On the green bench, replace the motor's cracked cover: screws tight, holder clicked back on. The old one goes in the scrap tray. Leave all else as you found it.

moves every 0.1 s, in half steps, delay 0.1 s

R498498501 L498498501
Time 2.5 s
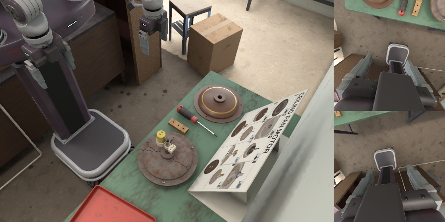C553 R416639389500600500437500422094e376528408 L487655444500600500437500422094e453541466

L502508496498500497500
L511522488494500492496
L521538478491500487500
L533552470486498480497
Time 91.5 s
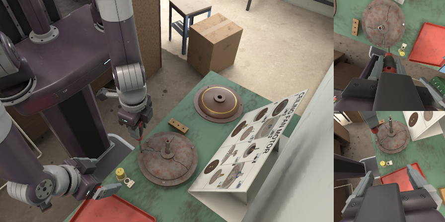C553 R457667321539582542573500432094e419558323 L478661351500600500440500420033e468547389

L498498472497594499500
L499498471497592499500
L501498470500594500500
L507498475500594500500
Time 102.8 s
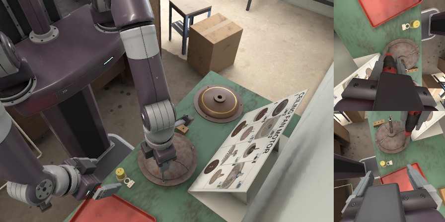C553 R457667321539582542573500432094e419557323 L494668330500600500469500595033e477562378

L499498506500546500500
L501502504500524500500
L501504502500508500500
L500506500
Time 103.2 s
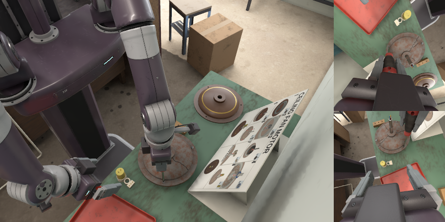C553 R457667321539582542573500432094e419557323 L494668331500600500491500600033e477563378

L500504500500498500500
L498500501499484498500
L499500503497466499500
L501500502497444499500
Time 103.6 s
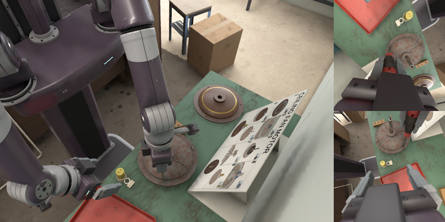C553 R457667321539582542573500432094e419557323 L494669330500600500479500598033e477563377

L502500499498428501500
L502500496500422500500
L502500496500422500500
L503500498500422500500
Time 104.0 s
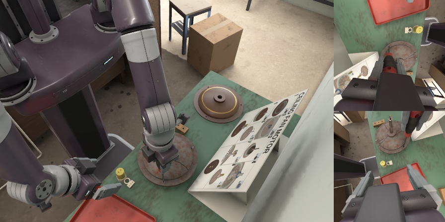C553 R457667321539582542573500432094e419558323 L495669329500600501431500572033e477564377

L502500503497420499500
L503500505497420499500
L506500501500420500500
L507500500501422502500
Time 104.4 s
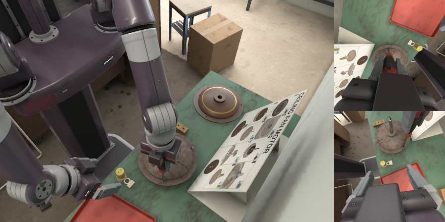C553 R457667321539582542573500432094e419558323 L496669329500600500402500521033e478564377

L504500502500422500500
L503500505499420498500
L503500505499420498500
L505500504500422500500
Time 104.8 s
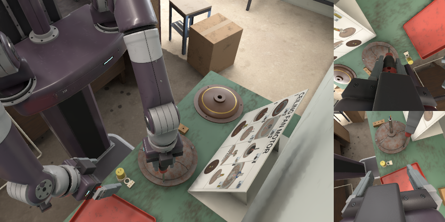C553 R457667321539582542573500432094e419558323 L496669329500600499407500463033e478564377

L504500502502422499500
L503500505500420500500
L505500507500420500500
L505500507500422500500
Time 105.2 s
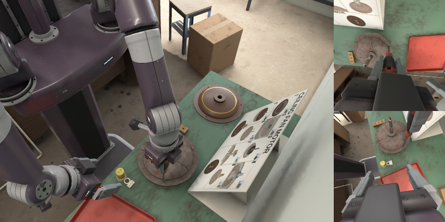C553 R457667321539582542573500432094e419558323 L497669330500600500443499418033e479564377

L503498508500422500500
L503500508500420500500
L500500507500420500500
L499500506502422499500
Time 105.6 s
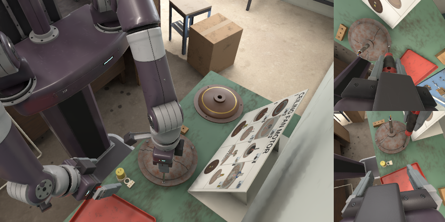C553 R457667321539582542573500432094e419558323 L498669330499600500498500400033e479564378

L496500505502422499500
L497500507500420500500
L500500510498420501500
L498500508498420501500
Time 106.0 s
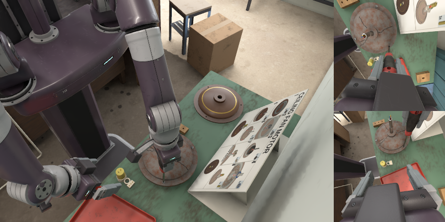C553 R457667321539582542573500432094e419558323 L498669331500600500554500416033e479563378

L495500506500420500500
L495500506500422500500
L495500503500422500500
L495500503500420500500
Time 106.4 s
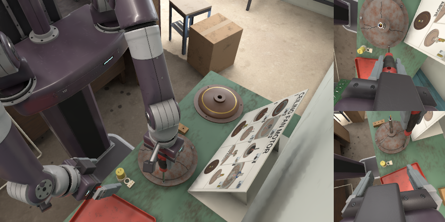C553 R457667321539582542573500432094e419558323 L497669332500600500592500460033e478563378

L495500506498424501500
L496500505498438501500
L498500504498454501500
L497496502500476500500
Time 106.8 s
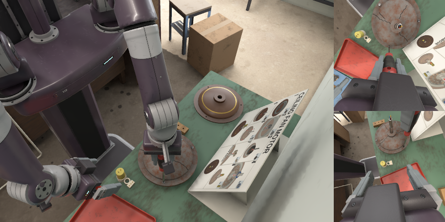C553 R457667321539582542573500432094e419558323 L496669332500600500600500506033e478562378

L498492501500492500500
L499488503
L499488503
hold
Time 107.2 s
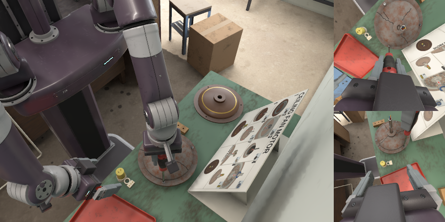C553 R457667321539582542573500432094e419557323 L496668332500600500600500509033e478561379

hold
hold
L501498502500516500500
L501498502500536500500
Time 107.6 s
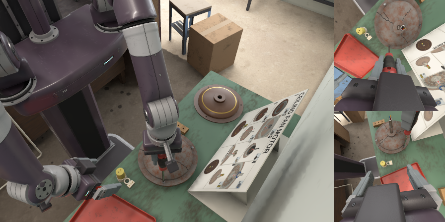C553 R457667321539582542573500432094e419557323 L496667332500600500600500505033e478561379

L504498502500556500500
L504496502500570500500
L503496501500578500500
L503498501500578500500
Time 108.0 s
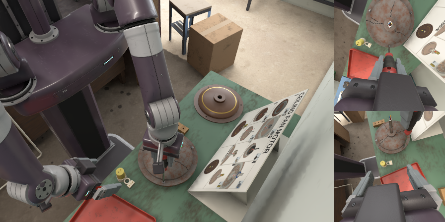C553 R457667321539582542573500432094e419557323 L497667332500600500591500457033e478562379

L503498501500578500500
L506498501498580501500
L506500501498580501500
L502500499500578500500
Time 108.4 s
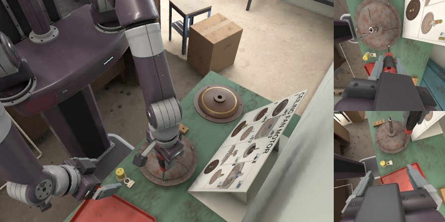C553 R457667321539582542573500432094e419557323 L498667331500600500552500414033e479562379

L502498499500578500500
L499498498500580500500
L499498498500580500500
L497498499499580498500
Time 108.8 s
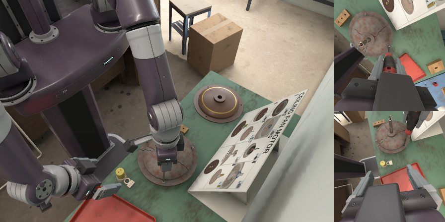C553 R457667321539582542573500432094e419557323 L498668330500600500496500400033e479563378

L498498497500578500500
L496498498500578500500
L496498498500580500500
L496498498500580500500
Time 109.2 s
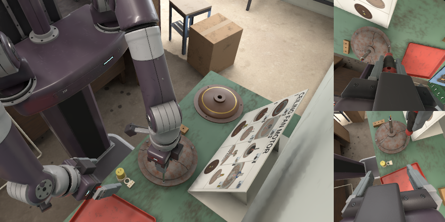C553 R457667321539582542573500432094e419557323 L497668329500600500441500419033e478563377

L496496498500578500500
L496496501500578500500
L494498502500580500500
L495498503500580500500
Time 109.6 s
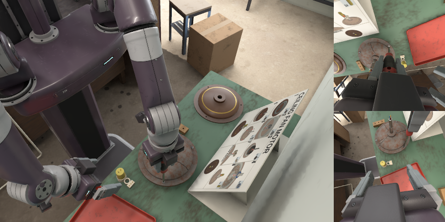C553 R457667321539582542573500432094e419557323 L496668329500600500406500466033e478564377

L495498503500580500500
L495498503500578500500
L495498503500578500500
L496496505500580500500
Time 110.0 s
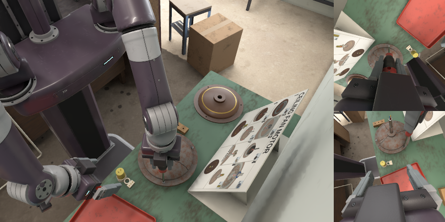C553 R457667321539582542573500432094e419557323 L495668329500600500403500523033e477564377

L496496505500580500500
L498496508498578501500
L498498508498578501500
L497498509499580498500
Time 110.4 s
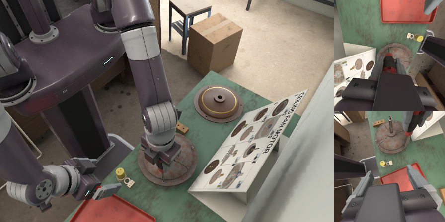C553 R457667321539582542573500432094e419557323 L495667329499600500432500573033e477563378

L497498509499580498500
L498498508500576500500
L499498506500562500500
L499498503500546500500
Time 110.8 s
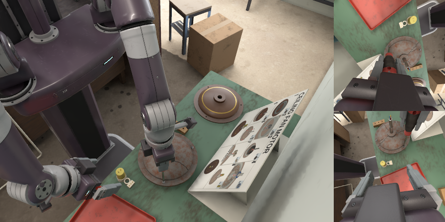C553 R457667321539582542573500432094e419557323 L494668331500600500480500598033e477562378

L499500503500526500500
L501502502
L501504502
L499504503500496500500
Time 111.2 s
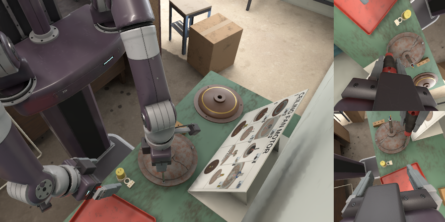C553 R457667321539582542573500432094e419557323 L495668330500600500491500600033e477563378

L499502503500484500500
L498500501499466498500
L500498500499446498500
L500500500499430498500
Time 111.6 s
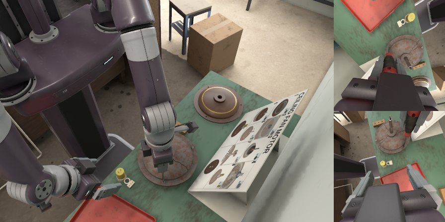C553 R457667321539582542573500432094e419557323 L494669330500600500468500595033e477563377

L504500499498422501500
L504500499498420501500
L503498498500420500500
L501498497501422497500
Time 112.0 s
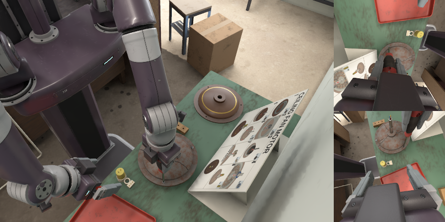C553 R457667321539582542573500432094e419558323 L495669329499600500421499561033e477564377

L503498501499422498500
L505498504497420499500
L508498502498420501500
L506498501500420500500
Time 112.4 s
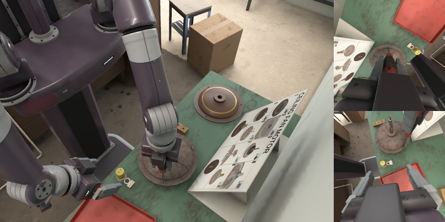C553 R457667321539582542573500432094e419557323 L496669329499600500400499507033e478564377

L503498501501422497500
L503498501501422497500
L505498504499422498500
L506498505497420499500
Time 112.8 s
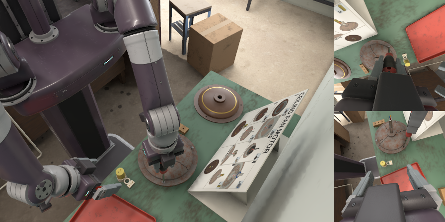C553 R457667321539582542573500432094e419557323 L497669329500600501413500451033e478565377

L503498505499420498500
L502498506499420498500
L503498508499422498500
L500498507499422498500
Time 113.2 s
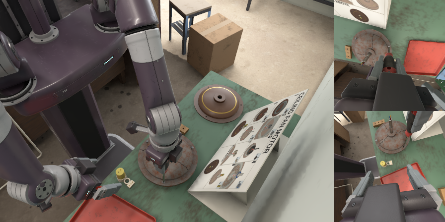C553 R457667321539582542573500432094e419558323 L497669330500600500455500411033e479564377

L503498508500420500500
L502498506500420500500
L500498507500422500500
L498498508500422500500
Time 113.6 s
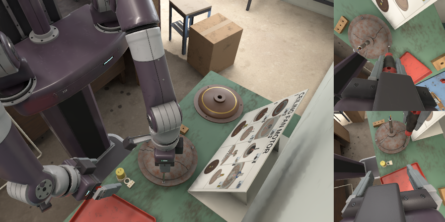C553 R457667321539582542573500432094e419558323 L498669331500600500512500401033e479564378

L498498508500420500500
L497498507500420500500
L497498507500422500500
L497498509498422501500
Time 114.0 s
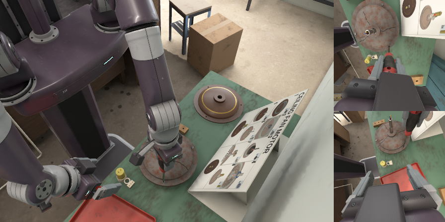C553 R457667321539582542573500432094e419558323 L497669331500600500565500424033e478563378

L497498509498420501500
L498498504501420502500
L496498505501420502500
L493498505500424500500
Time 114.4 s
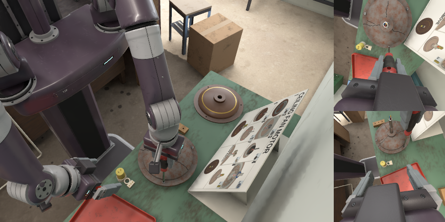C553 R457667321539582542573500432094e419558323 L497669332500600500596500474033e478563379

L495498503500438500500
L497498502500454500500
L497494502500476500500
L498492501500492500500
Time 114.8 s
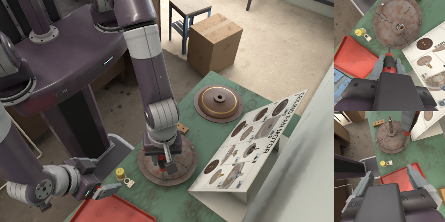C553 R457667321539582542573500432094e419557323 L496669332500600500600500508033e478562379

L499488503
L499490503
L499492503
hold
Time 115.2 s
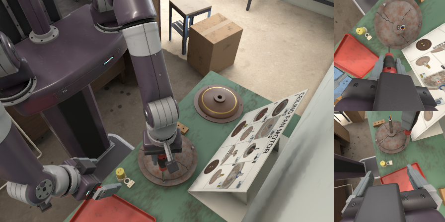C553 R457667321539582542573500432094e419557323 L496667332500600500600500509033e478561379

hold
hold
L501498502500516500500
L502498503500534500500
L505498504498556501500
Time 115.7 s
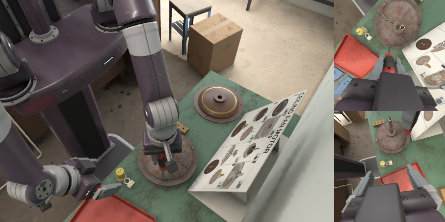C553 R457667321539582542573500432094e419557323 L496667332500600500600500501033e478562379

L504498502498570501500
L503498501500578500500
L501498502499578498500
L500498500499578498500
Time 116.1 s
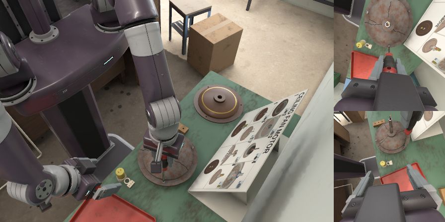C553 R457667321539582542573500432094e419557323 L497667332500600500587500451033e478562379

L502498499500580500500
L503498501500580500500
L504496499500578500500
L502496499500578500500
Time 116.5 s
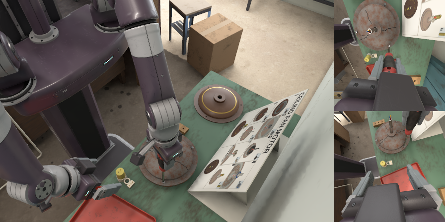C553 R457667321539582542573500432094e419557323 L497667331500600500545500411033e478562379

L501498497500580500500
L499500498500580500500
L499498498500578500500
L499498498500578500500
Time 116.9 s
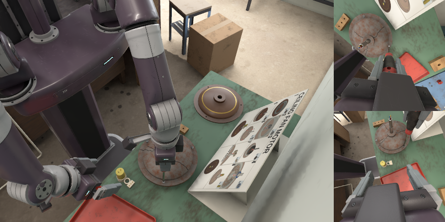C553 R457667321539582542573500432094e419557323 L497667330500600500488500401033e478563378

L497498499500580500500
L497498499500580500500
L496496498500580500500
L494496499500580500500
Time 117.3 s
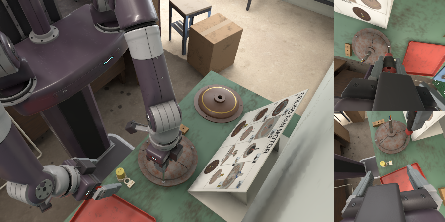C553 R457667321539582542573500432094e419557323 L497667329500600500435500424033e478563378

L496498501500578500500
L495498503500578500500
L495498503500580500500
L495496503500580500500
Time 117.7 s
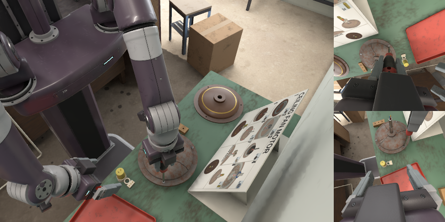C553 R457667321539582542573500432094e419557323 L496667329500600500404500473033e478563377

L495496503500578500500
L495498503500578500500
L495498503500580500500
L498498504500580500500
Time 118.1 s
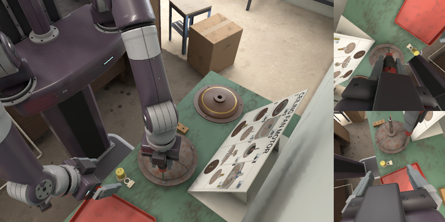C553 R457667321539582542573500432094e419557323 L495667329500600500405500531033e477563377

L498498504500580500500
L497498507500578500500
L497498507500578500500
L497498509497580499500
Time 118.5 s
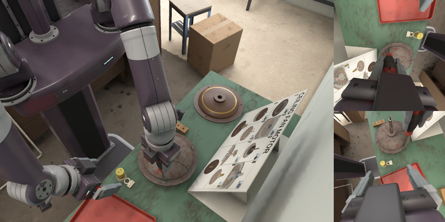C553 R457667321539582542573500432094e419557323 L495667329500600500438500578033e477563378

L498498508498578501500
L500498507500562500500
L502498506500544500500
L498502504499524498500
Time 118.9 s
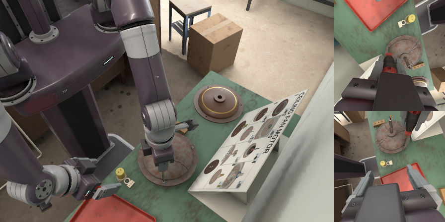C553 R457667321539582542573500432094e419557323 L495667330500600500484500599033e477562378

L498506504
L499506503500502500500
L499506503500498500500
L501504502500484500500
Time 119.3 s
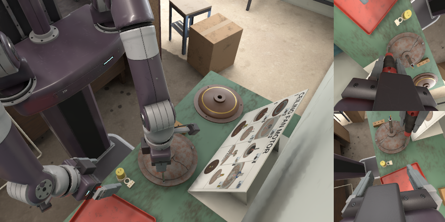C553 R457667321539582542573500432094e419557323 L494668330500600500491500600033e477563378

L500502500499466498500
L500500500499444498500
L502502499499428498500
L504502499498422501500
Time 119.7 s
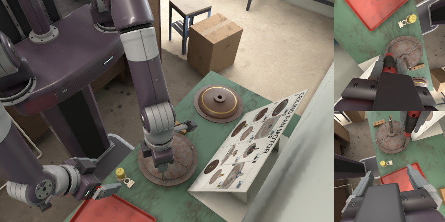C553 R457667321539582542573500432094e419558323 L494669330500600500461500592033e477564377

L504502499498420501500
L503502498500420500500
L503502501499420498500
L503502501499420498500
